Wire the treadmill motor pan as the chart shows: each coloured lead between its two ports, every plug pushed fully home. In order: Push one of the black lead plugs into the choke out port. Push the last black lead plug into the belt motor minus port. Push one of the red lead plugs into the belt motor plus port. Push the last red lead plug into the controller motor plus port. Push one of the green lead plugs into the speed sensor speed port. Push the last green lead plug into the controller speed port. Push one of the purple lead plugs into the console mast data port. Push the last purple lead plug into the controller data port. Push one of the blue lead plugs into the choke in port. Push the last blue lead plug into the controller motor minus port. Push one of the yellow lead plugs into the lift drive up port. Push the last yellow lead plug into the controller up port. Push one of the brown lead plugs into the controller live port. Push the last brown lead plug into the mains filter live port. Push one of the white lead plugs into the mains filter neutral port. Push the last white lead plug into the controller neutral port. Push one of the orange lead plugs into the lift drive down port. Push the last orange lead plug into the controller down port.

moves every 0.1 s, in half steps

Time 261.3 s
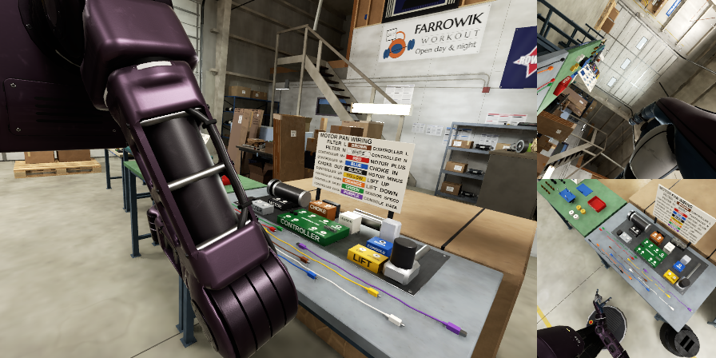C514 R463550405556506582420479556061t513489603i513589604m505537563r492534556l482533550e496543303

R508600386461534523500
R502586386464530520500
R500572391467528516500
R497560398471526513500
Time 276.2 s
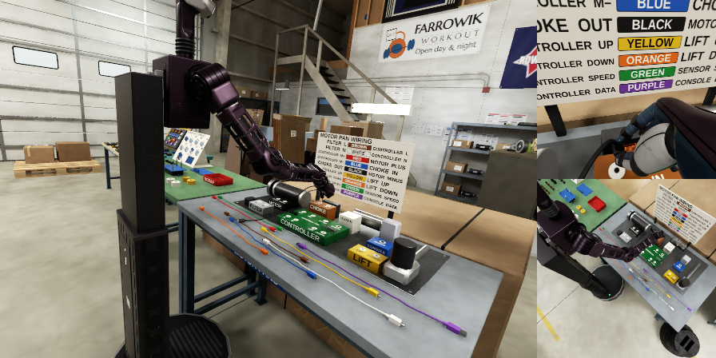C514 R572585544488577563598499520000t508533604i518550606m505538552r491536547l482535543e502538471

R496496499
hold
R496498499501500502500t510518493
hold
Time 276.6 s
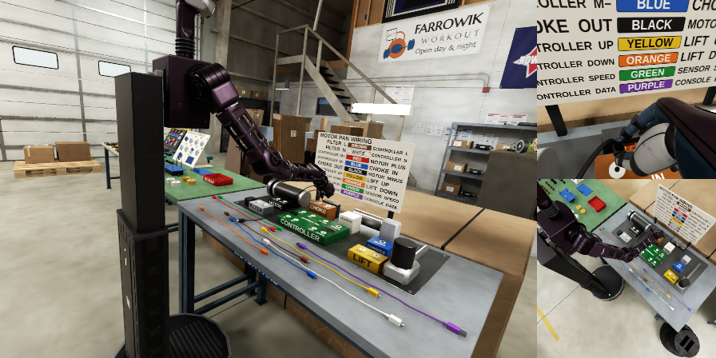C514 R572584544487577563598500520000t509532604i518550606m505538552r491536547l482535543e502538471

hold
hold
hold
hold
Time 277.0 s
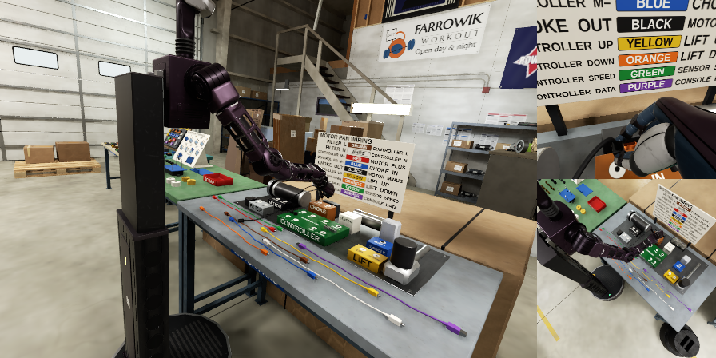C514 R572584544487576563598500520000t509532604i518550606m505538552r491536547l482535543e502538471

Rt509517494i498482493
Rt509515494i498483493
Rt509515495i499484494
Rt506515495i502485495
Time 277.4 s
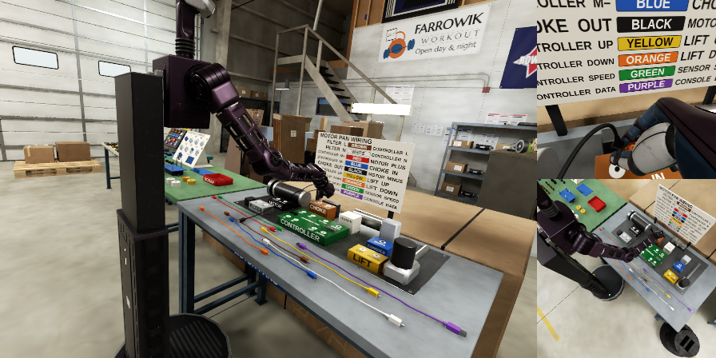C514 R572584544487576563598500520001t515530605i513551606m505538552r491536547l482535543e502538471

Rt501515495
Rt499515495
Rt498514495
hold
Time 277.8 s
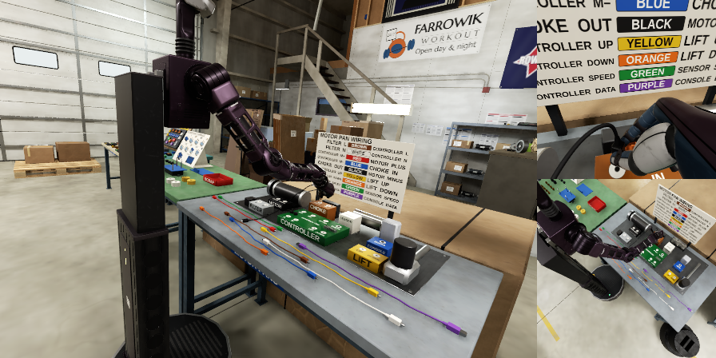C514 R572584544487576563598500520002t513531605i513551606m506538552r491536547l482535543e502538471

Rt499514495
hold
hold
hold
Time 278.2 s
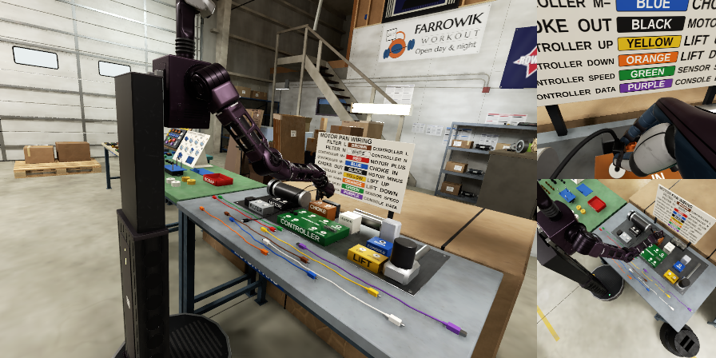C514 R572584544487576563598500520001t510531605i513551606m506538552r491536547l482535543e502538471

Rt501513496
R496500501501500497500
R495504504501500491500
R491508505502500487500
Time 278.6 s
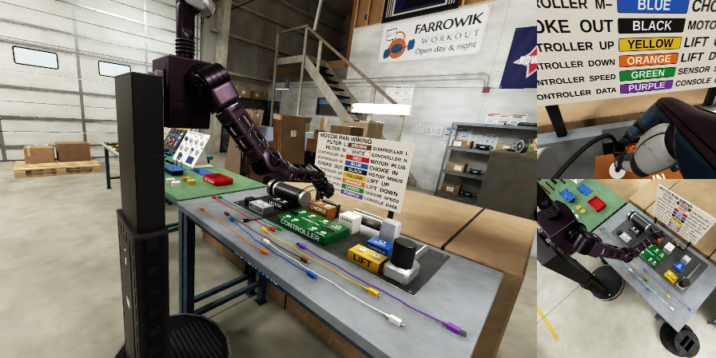C514 R572585544490576564598496520001t508530605i513550606m506538552r491536547l482535543e501538471

R489510505502500485500
R491510505502500487500t502514495
R494510506
R495512504
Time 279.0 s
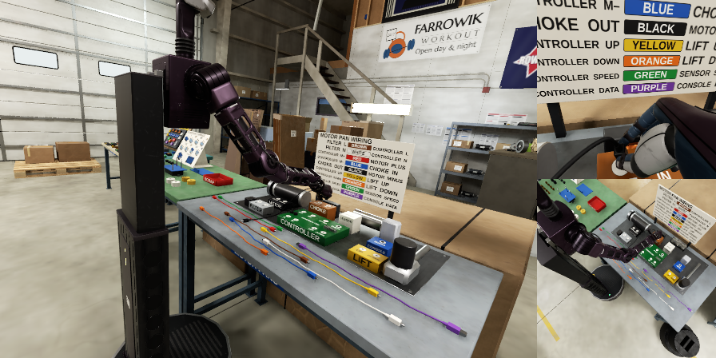C514 R571587545496576565597489520000t506531604i513550606m506538552r491536547l482535543e499540471

R496512501
R498510501
R498510501
R498510501
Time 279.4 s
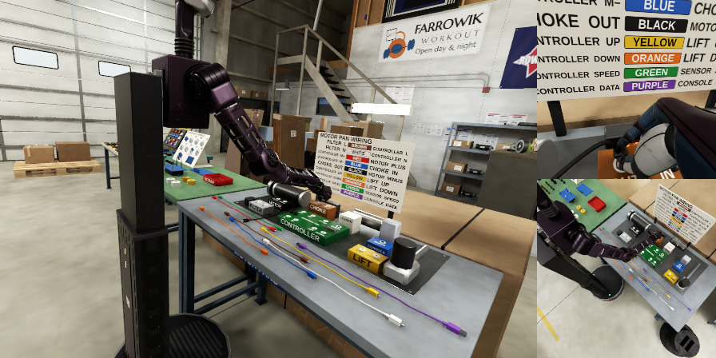C514 R570589545496576565597489519001t506530604i514549606m506538552r491536547l482535543e500539472

R500510500
hold
hold
hold
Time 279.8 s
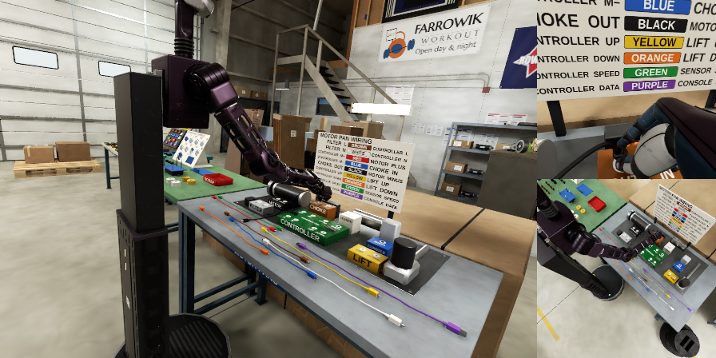C514 R570589545496576565597489519001t506529604i514548606m506538552r491536547l482535543e500539472

hold
R498510501t504516495
R498512501
R497514499t504517495i502487495
hold
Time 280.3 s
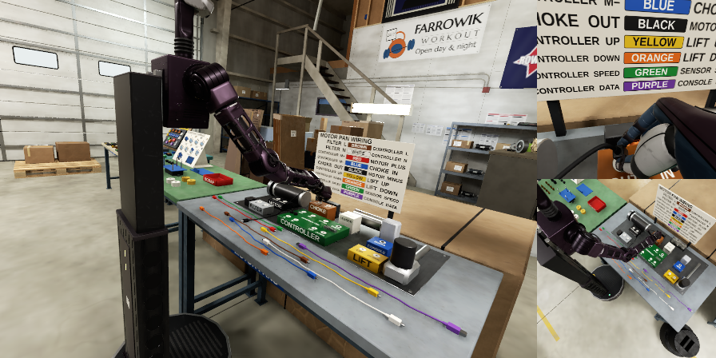C514 R570589545496576565597488519001t506529604i514548606m506538552r491536547l482535543e500539472

R500516500
hold
Ri501491496
hold
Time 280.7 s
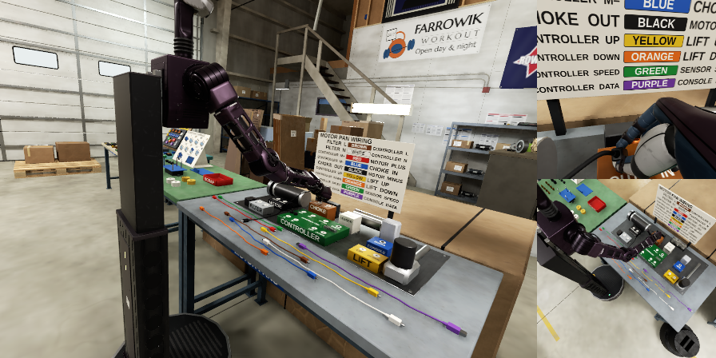C514 R570590545496576565597488519001t505528605i515545605m506538552r491536547l482535543e500539473

R500512500
hold
hold
R500508500t506519494i500492498
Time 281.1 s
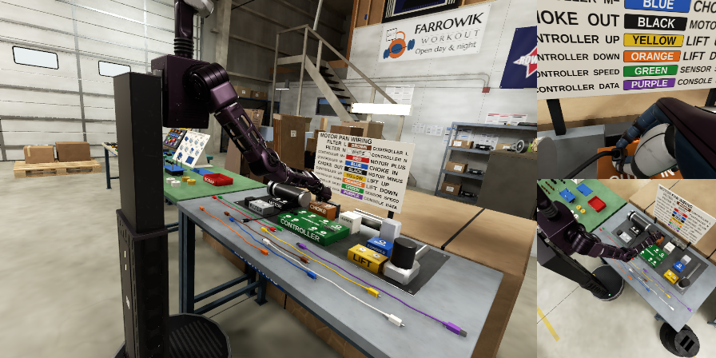C514 R570590545496576565597488519001t505528605i515545604m506538552r491536547l482535543e500539472

R500506500
hold
hold
hold
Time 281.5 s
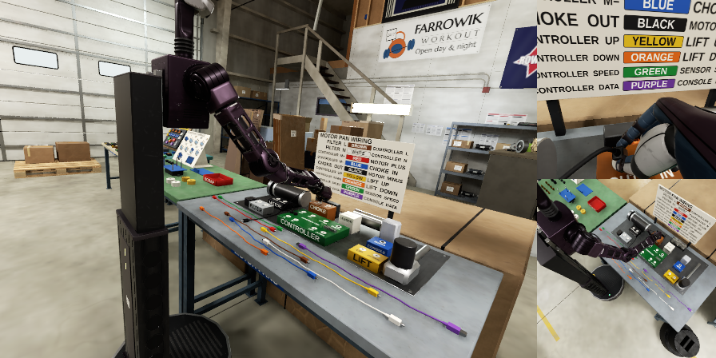C514 R570589545496576565597488519001t505529605i514546606m506538552r491536547l482535543e500539472

R498504501
R498498501
R498492501t506517495
R498486501
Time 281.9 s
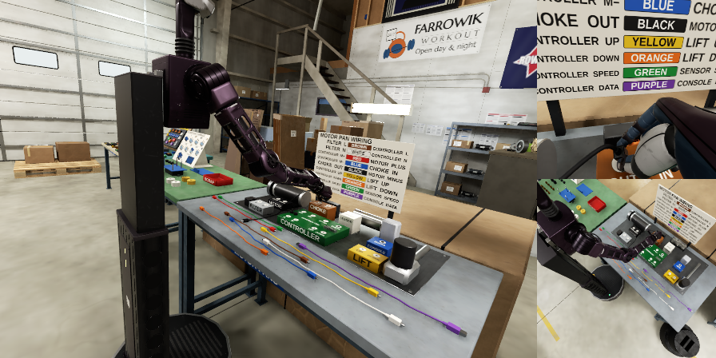C514 R571589545496576565597489519000t504530604i514548606m506538552r491536547l482535543e499540472

R496480501
R496478501
hold
hold
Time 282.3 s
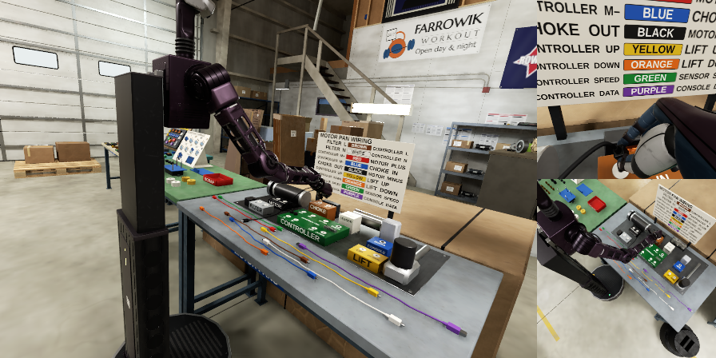C514 R570585545496576565597489519000t504531604i514549606m506538552r491536547l482535543e499540471

R498498501
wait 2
Rt508514496
R496488495500500506500i502489496
R493468483497500518500i501490496
